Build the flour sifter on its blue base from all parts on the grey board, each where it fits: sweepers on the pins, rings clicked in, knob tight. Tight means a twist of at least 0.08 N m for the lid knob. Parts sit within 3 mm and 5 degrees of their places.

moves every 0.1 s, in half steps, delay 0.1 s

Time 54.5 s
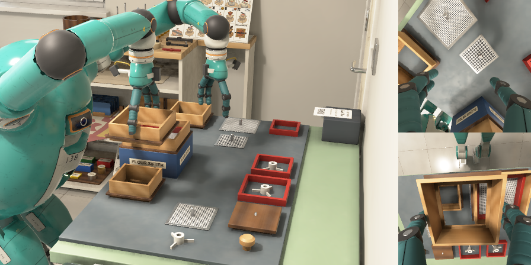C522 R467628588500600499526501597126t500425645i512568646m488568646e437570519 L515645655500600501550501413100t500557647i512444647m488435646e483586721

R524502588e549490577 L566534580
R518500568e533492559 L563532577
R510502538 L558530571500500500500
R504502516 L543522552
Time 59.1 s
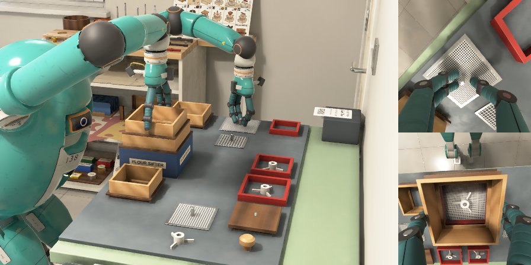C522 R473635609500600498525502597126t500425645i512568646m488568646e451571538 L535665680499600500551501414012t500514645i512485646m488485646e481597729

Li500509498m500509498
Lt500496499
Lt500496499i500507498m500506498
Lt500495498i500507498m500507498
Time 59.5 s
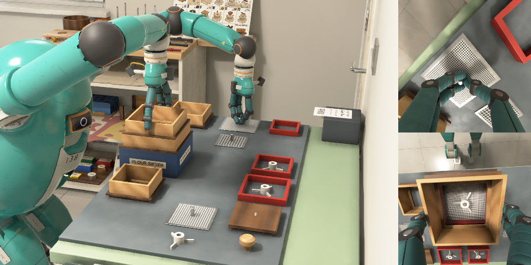C522 R473635609500600498525502597126t500425645i512568646m488568646e451571538 L535665680499600500551501414000t500505643i512494645m488494645e481597729

Lt500494498i500507498m500507498
Lt500496498i500502499m500503499
Lt500498499i500499500m500500499
Lt500499499m500499500
hold
R500500500t500524506i500481503m500477503
Rt500510503i500492502m500490502 Lt500499500
Rt500499500i500501500m500501500
Rt500498500i500502500m500502500
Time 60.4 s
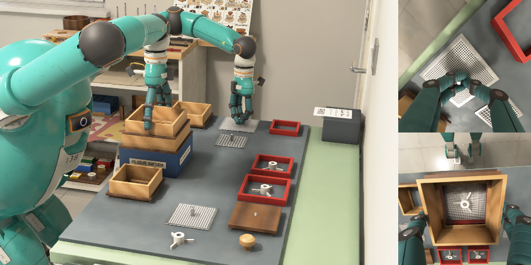C522 R473635609500600498525502597126t500424645i512569646m488569646e451571538 L535665680499600500551501414000t500505644i512495645m488495645e481597729

Rt500498499i500503500m500503500
Rt500497498i500503500m500503500 Lt500499499
Rt500493496i500509498m500509498
Rt500495497i500507498m500507498
Rt500500501
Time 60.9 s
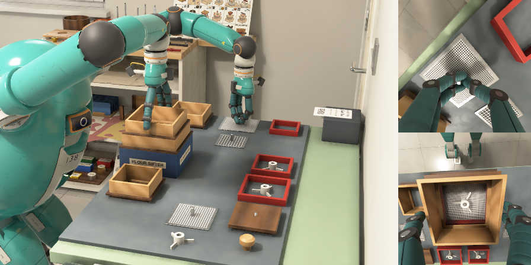C522 R473635609500600498525502597126t500418642i512577645m488577644e451571538 L535665680499600500551501414000t500505643i512495645m488495645e481597729

Rt500503502
hold
Rt500501500
hold
L499486498
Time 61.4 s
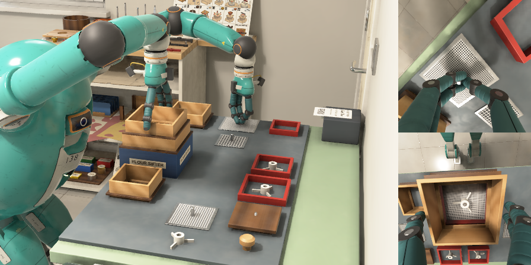C522 R473635609500600498525502597126t500420643i512579644m488579643e451571538 L535665680499600500551501414000t500505643i512495645m488495645e481597729

R500498500 L495466494
R498484499 L483446478
R500464500e489482503 L468434459e496470493
R516454488499504502500e487482500 L454432443
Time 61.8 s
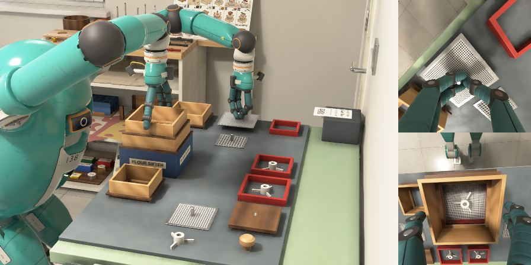C522 R473634609500600498525502597126t500420643i512579644m488579643e451570538 L533659678499600500551500414000t500505643i512495645m488495645e480595729

R539456474499508502500e490490493 L445438432
R564472460500512500500 L440444426
R582490449501514498500 L441446424
R590510443500516500500 L441446424
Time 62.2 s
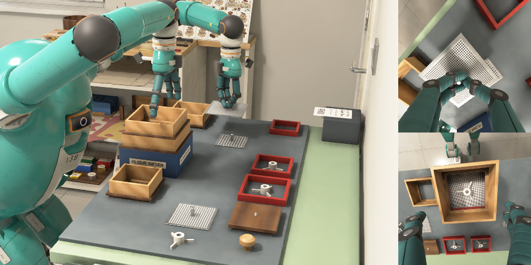C522 R480625604499600498530502595126t500420643i512579644m488579643e449568537 L522645664500600500551500414000t500505643i512495645m488495645e481588725

R591522443500516500500e514526494 L440446426500502500500
R588534448501514498500e515526498 L440446426
R583544449499516498500 L438446426
R581552451499516498500 L437450423e510464445
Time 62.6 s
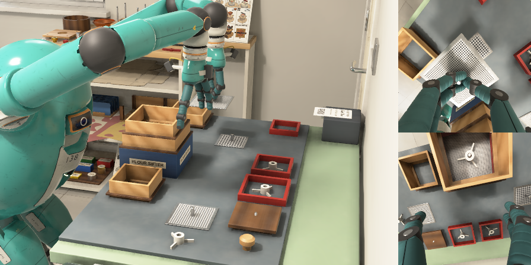C522 R500629593499600499541501591126t500420643i512579644m488579643e452574536 L510633648501600501550500414000t500505643i512495645m488495645e483582717

R582552449501516498500 L437456421e508462438
R581552451501514498500 L436470421e507466433
R581554451501514498500 L430484419499500502500
R580552453501514498500 L428492417
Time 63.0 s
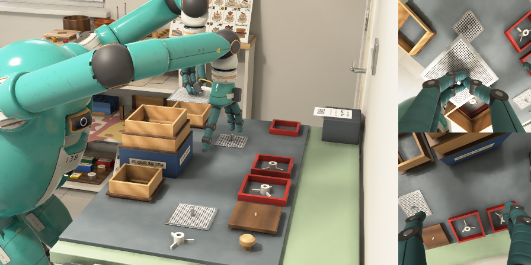C522 R517640582499600499551501586126t500420643i512579644m488579643e458583537 L496624631501600501550500414000t500505643i512495645m488495645e485574704

R581554451499516498500 L430498417
R576550453499514498500 L435502423
R570544460501512498500 L439502430e494480427
R550532473501508498500 L456502450
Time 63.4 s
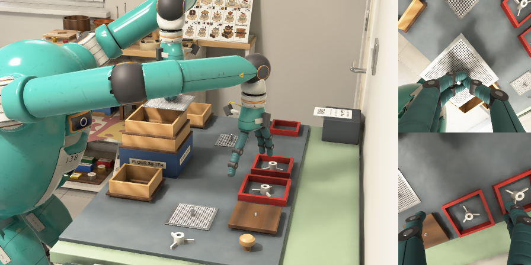C522 R534651572499600500560501580126t500420643i512579644m488579643e465595546 L481624614501600501550501414000t500505643i512495645m488495645e486570688

R527518485499504498500 L477502472
R512504495499502498500 L491502489
R504502499
hold
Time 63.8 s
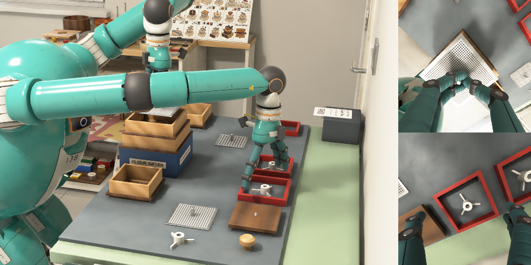C522 R542655567500600500564500577126t500420643i512579644m488579643e468601554 L475624607500600501550500414000t500505643i512495645m488495645e485568680

L500500500
hold
hold
Rt500503502i500497502m500499501 L501504498494500498500
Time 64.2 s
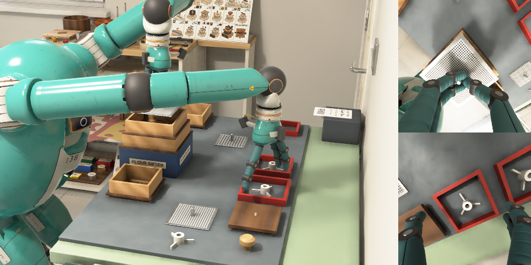C522 R542656567500600500564500577126t500420643i512579644m488579643e468601554 L475624607500600500550500414000t500505643i512495645m488495645e485568680

Rt500511503i500489503m500490503 L501508498489500495500
Rt500512503i500487503m500489503 L501508498489500495500
Rt500509501m500491502 L499508498489500495500
R500502500t500503500i500488500m500487501 L499512498
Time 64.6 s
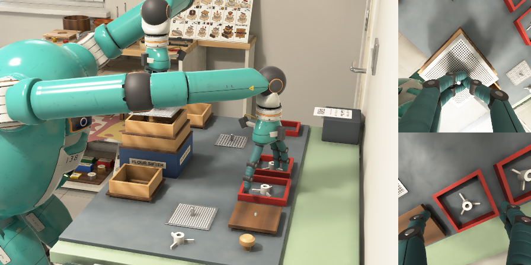C522 R542656567500600500564500577125t500429646i512570646m488572646e468601554 L475625606503600495550494414000t500505643i512495645m488495645e486569683

Rt500502500i500488500m500487500 L500512500
Rt500508500i500489500m500488500 L501508502
Rt500509500i500489500m500489500 L498504506
Rt500509500i500488500m500488500 L496502505
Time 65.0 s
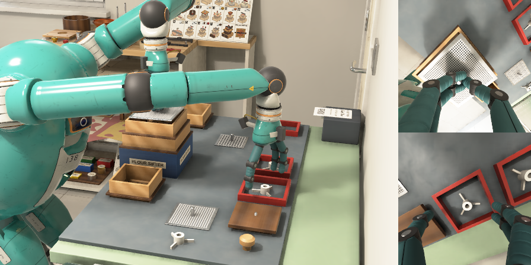C522 R542656567500600500564500577104t500435646i512556647m488557647e468602554 L475628606504600492550491414000t500505643i512495645m488495645e486570684

Rt500508500i500489500m500488500 L497502503501500502500
R500502500t500508500i500488500m500488500 L500506500507500504500
Rt500509500i500488500m500488500 L501510498511500505500
Rt500509500i500488500m500488500 L501510496511500505500
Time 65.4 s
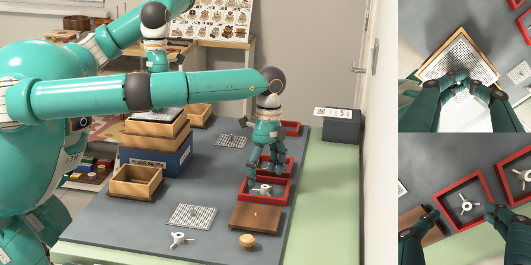C522 R542656568500600500564500577079t500446646i512543647m488543647e468602554 L474628607503600494550493414000t500505643i512495645m488495645e486570683

Rt500510500i500488500m500488500 L501512496509500505500
Rt500510500i500488500m500488500 L503520497
R499504502t500509500i500494500m500495500 L502530499
R501518504t500512500i500495500m500495500 L500534500
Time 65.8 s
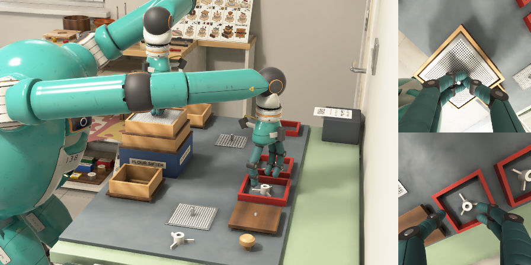C522 R542656567500600500564500577053t500458646i512528647m488529647e468602554 L475631606500600500550500414000t500505643i512495645m488495645e487571679

R503532505t500512500m500497500 L500534500
R503536505i500499500m500499500 L501526498
R502532501t500506498i500494499m500494499 L500516500
R500520500t500504500i500499500m500499500 L500508500
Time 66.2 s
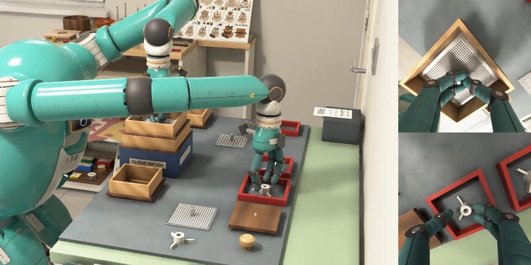C522 R542662568500600500564500577036t500471646i512524647m488524647e468605554 L475638606500600500550500414000t500505643i512495645m488495645e489574679

R500508500t500507498i500495499m500496499
Rt500513496i500492497m500492497 L500500500
Rt500501500i500502500m500501500
Rt500496502 Lt500511502i500489502m500502498
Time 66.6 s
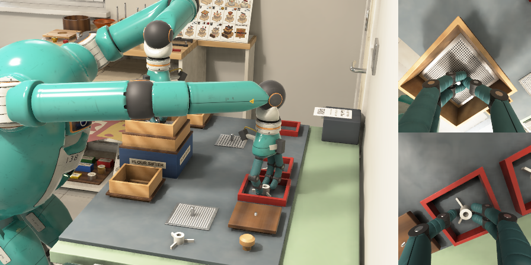C522 R542664568500600500564500577022t500480644i512518646m488519645e469606554 L475639606500600500550500414000t500505643i512495645m488495645e489575679

Li500490501
Li500490501
Li500490501m500502499
Li500489501m500502499
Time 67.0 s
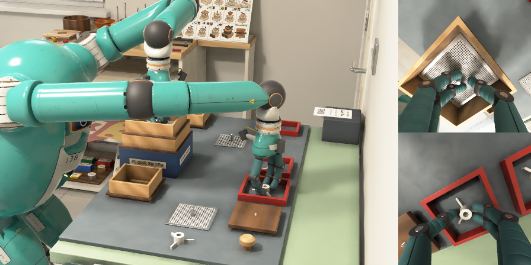C522 R542664568500600500564500577029t500476646i512522646m488522646e469606554 L475639606500600500550500414005t500515645i512487646m488497643e489575679

Li500490501
Li500498500m500501500
Li500502500m500499500
Li500504500m500499501
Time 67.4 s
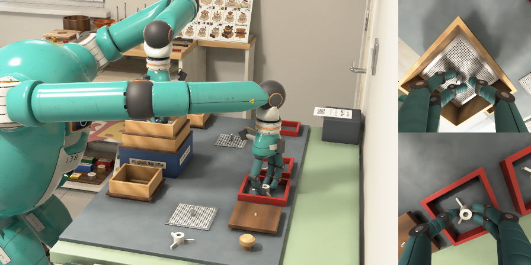C522 R542664568500600500564500577029t500476646i512522646m488522646e469606554 L475639606500600500550500414010t500516645i512477647m488498642e489575679

hold
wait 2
Rt500505500i500496500m500496500 Lt500504500i500501500m500484503
hold
Rt500506500i500495500m500496500
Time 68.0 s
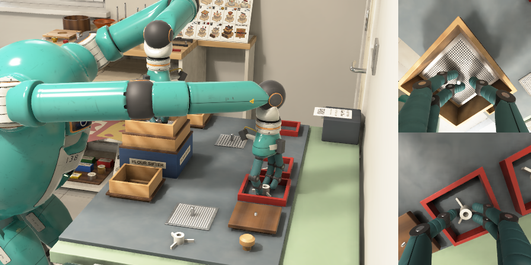C522 R542664568500600500564500577025t500478646i512521646m488521646e469606554 L475639606500600500550500414015t500518645i512480647m488490645e489575679

Rt500505500i500495500m500496500 Lm500494501
Rt500505500i500496500m500496500 Lt500501500
Rt500505500i500495500m500496500
Rt500503500i500495500m500496500
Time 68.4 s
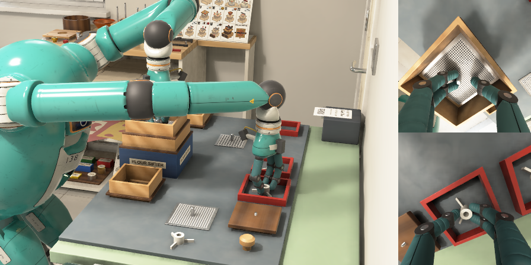C522 R542664568500600500564500577015t500484646i512516647m488516646e469606554 L475639606500600500550500414021t500520645i512481647m488481646e489575679

Rt500503498i500498499m500499499
Rt500509496i500495498m500495498
Rt500515493i500491496m500491496
R500490500i500489495m500490496 L500490500
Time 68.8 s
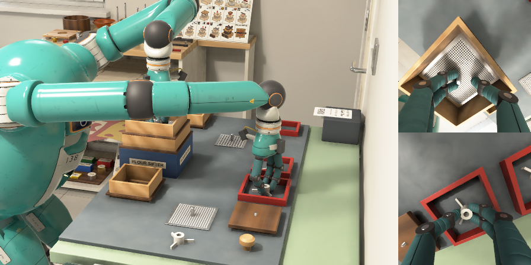C522 R542664568500600500564500577012t500486645i512515647m488515646e469606554 L475639606500600500550500414022t500520645i512481647m488481646e489575679

R500470500t500514494i500488495m500489496 L500470500e491482504
R494452505 L501448504e485474508
R482444511500502500500i500489496e489454480 L501434511500502500500e485474516
R465444519500508500500e479442456 L509442534500510500500e489484536
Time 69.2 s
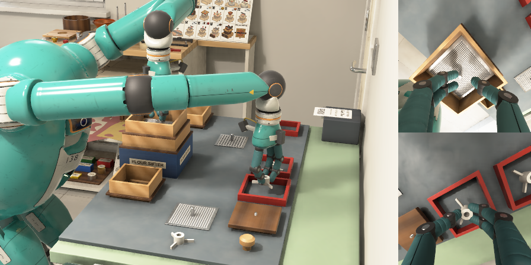C522 R541657569500600500564500577010t500487645i512514646m488515646e468603554 L475631607500600500550500414022t500520645i512481647m488481646e488572680

R445444530500516500500e469436441 L517468570500520500500e496500570
R428446540502520501500e465438440 L523492594500526500500e498514593
R423444544502520501500 L527500601500528500500e494522600
R420442546501520502500 L525508601502526501500e488526599
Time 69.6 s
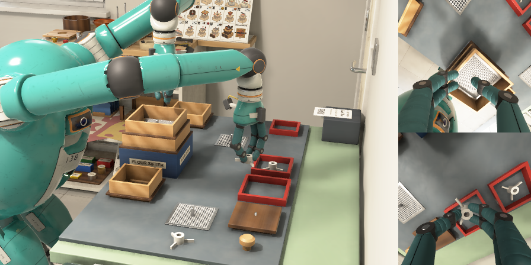C522 R529645576501600500572499569010t500487645i512514646m488515646e462590543 L479625622500600499537499407022t500520645i512481647m488481646e486571693

R423442544499520502500 L523518594502526501500e483528593
R423444544499520502500 L521528592502526501500
R423444544502520501500 L522536596500524500500
R422446546502520501500 L522540596501524498500
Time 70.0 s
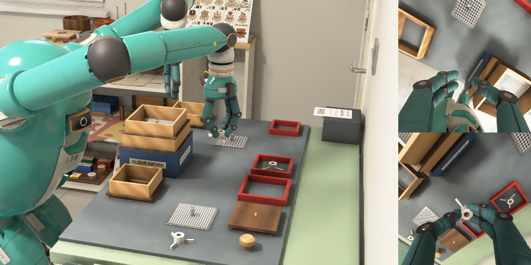C522 R512633585501600499582500558010t500487645i512514646m488515646e455578537 L483630642499600500518500402022t500520645i512481647m488481646e483577714

R420452547501522502500e471456498 L523540594501526498500
R415464550501522502500e470456502 L523540594502526501500
R412478553501522502500e474462503 L522540596502526501500
R410490553501522502500e478468504 L520540595501526498500
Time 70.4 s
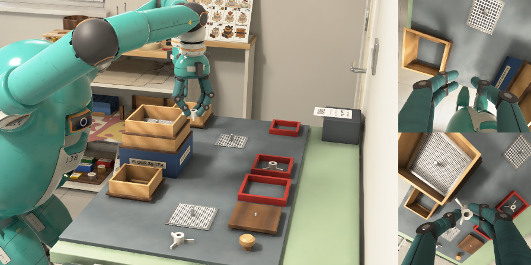C522 R494625595500600500590500544010t500487645i512514646m488515646e448569535 L488639663499600500499500400022t500520645i512481647m488481646e473586733

R410496553500522500500e480468511 L523540594501524498500
R420506547500520500500e491484510 L521540592502524499500
R436520540501518502500e507504506 L520534583501522498500
R460526524501512502500e510510503 L513526562500516500500
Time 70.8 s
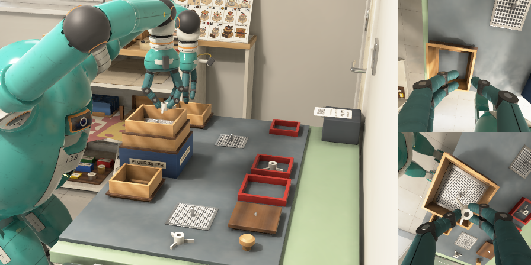C522 R475625605501600499595499530010t500487645i512514646m488515646e444563537 L492647683500600500481500402022t500520645i512481647m488481646e459591747

R483520510 L508516536502510501500
R495512503 L504506514
R500508500 L503500505
L501500502500500500500
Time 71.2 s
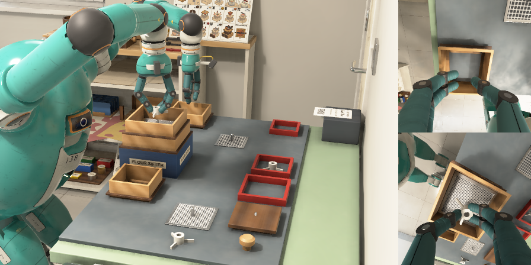C522 R472629608500600500597500526010t500487645i512514646m488515646e446564537 L494650690500600501475500403022t500520645i512481647m488481646e452592751

hold
hold
hold
R502506501502506501500
R502512501502510499500
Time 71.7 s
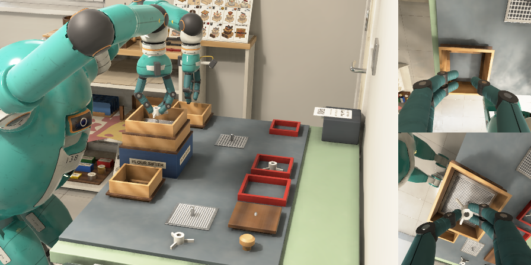C522 R472629608500600500597500526010t500487645i512514646m488515646e446565537 L494650690500600500475500403022t500520645i512481647m488481646e452592751

R502514501501512498500
R502512501501510498500
R500512500
R500510500
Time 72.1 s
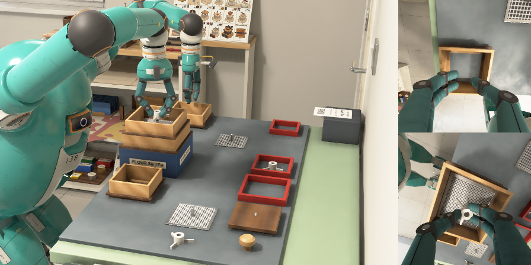C522 R472632608501600501598499519010t500487645i512514646m488515646e446565537 L494650690500600500475500403022t500520645i512481647m488481646e452592751

R500508500
R500510500
R499516502
R498520501
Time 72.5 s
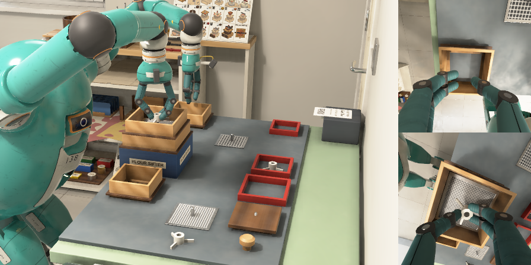C522 R472634608501600501598499518010t500487645i512514646m488515646e447566537 L494650690500600500475500403022t500520645i512481647m488481646e452592751

R498520501
R499518502t500512495i500488495
hold
hold
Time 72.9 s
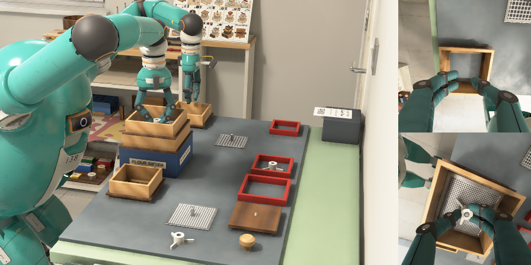C522 R472638608501600501598499518010t500487645i512514646m488515646e448567537 L494650690500600500475500403022t500520645i512481647m488481646e452592751

R500500500
hold
Rt500510496i500491497m500492498
Rt500503499i500497499m500497499
Rt500499500i500501500m500501500
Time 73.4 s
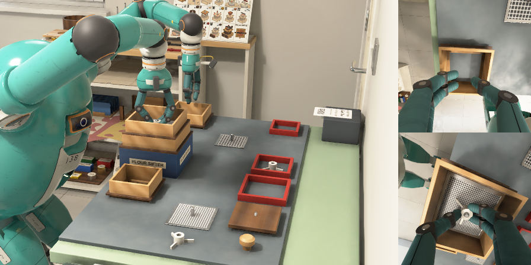C522 R472638608501600501598499518010t500487645i512514646m488515646e448568537 L494650690500600500475500403022t500520645i512481647m488481646e452592751

R500498500t500498500i500502500m500502500
Rt500497500i500503500m500503500
hold
hold
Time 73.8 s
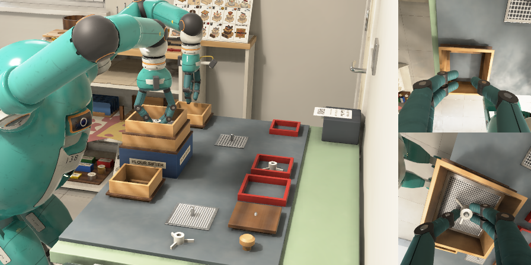C522 R472638608501600501598499518016t500484645i512517646m488517646e448568537 L494650690500600500475500403022t500520645i512481647m488481646e452592751

Rt500498500
Rt500498500
Rt500498500i500501500
R500496500
R500478500t500499500
R502456499m500501500
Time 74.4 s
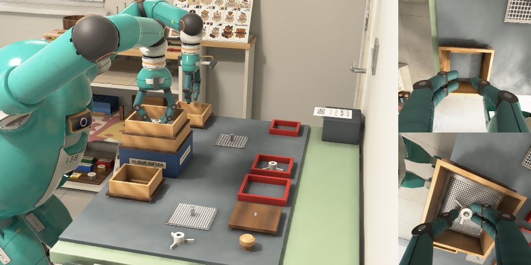C522 R472637608501600501598499518021t500481645i512519646m488518646e448567537 L494650690500600500475500403022t500520645i512481647m488481646e452592751

R513440491e482478497
R528438481500498500500
R558460465500492500500
R583490449499486502500
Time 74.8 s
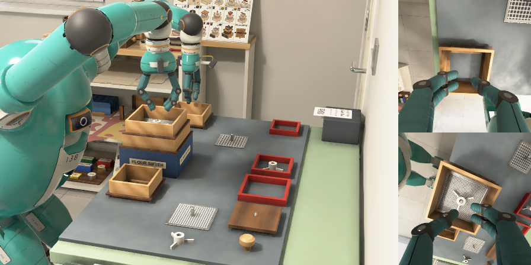C522 R476625606501600501598498520021t500480645i512519646m488519646e445564536 L494650690500600500475500403022t500520645i512481647m488481646e452592751

R596504441498486501500e519530493
R596510441498488499500e521528500
R591526445498486499500e523534500
R588546448498486499500e528540504 L500500500
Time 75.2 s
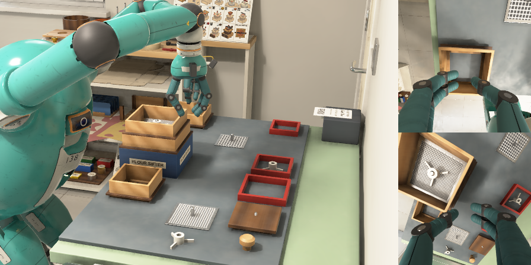C522 R496626594500600501596500529022t500480645i512519646m488519646e449570534 L494650690500600500475500403022t500520645i512481647m488481646e452592751

R585556450499486498500
R585558450499488498500
R585558450499488498500
R585558452498488499500
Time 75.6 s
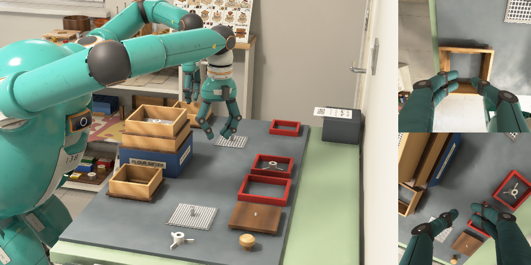C522 R515638583500600501592500539022t500480645i512519646m488519646e455580536 L494650690500600500475500403022t500520645i512481647m488481646e452592751

R582556453498488499500e534548535
R582556453501488498500e535548544
R575550455501488498500
R567546461499490498500
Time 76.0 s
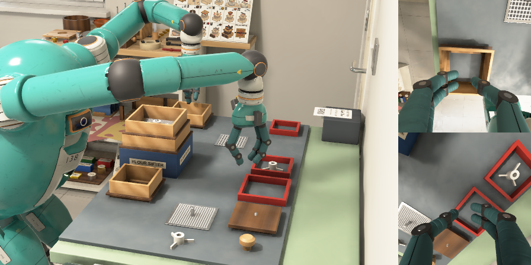C522 R533649573499600501588500547022t500480645i512519646m488519646e463591543 L494650690500600500475500403022t500520645i512481647m488481646e452592751

R545532475499494498500
R522514490499496498500
R509502496
R504502499
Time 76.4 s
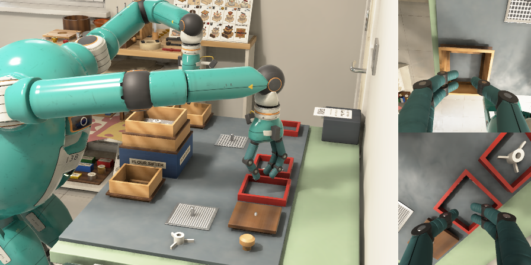C522 R541655568500600501586500551022t500480645i512519646m488519646e467600552 L494650690500600500475500403022t500520645i512481647m488481646e452592751

hold
hold
hold
hold
R500518500t500492500i500508500m500508500
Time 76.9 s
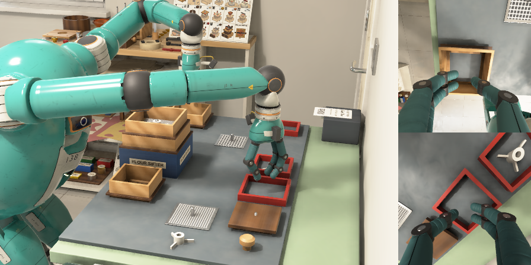C522 R541655568501600500586499551022t500480645i512519646m488519646e468600553 L494650690500600500475500403022t500520645i512481647m488481646e452592751

R500536500t500484500i500516500m500516500
R500544500t500477500i500523500m500523500
R500536500t500482500i500519500m500518500
R500524500m500511500
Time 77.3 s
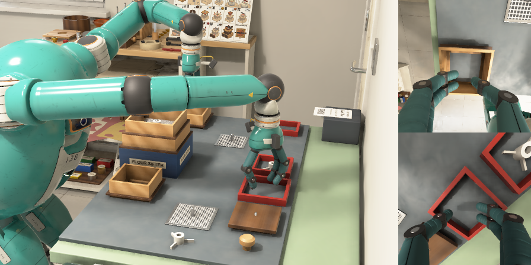C522 R541661568501600500586499551050t500465646i512533647m488533647e468603552 L494650690500600500475500403022t500520645i512481647m488481646e452592751

R500508500
hold
hold
hold
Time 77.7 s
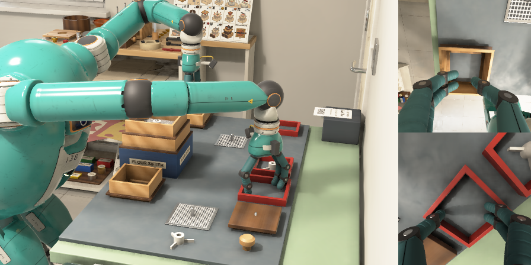C522 R541664568501600500586499551072t500455646i512544647m488544647e468605551 L494650690500600500475500403022t500520645i512481647m488481646e452592751

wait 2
Rt500488500i500513500m500513500
hold
Rt500489500i500512500m500512500
Rt500490500i500512499m500512499
Rt500487499i500516498m500515498
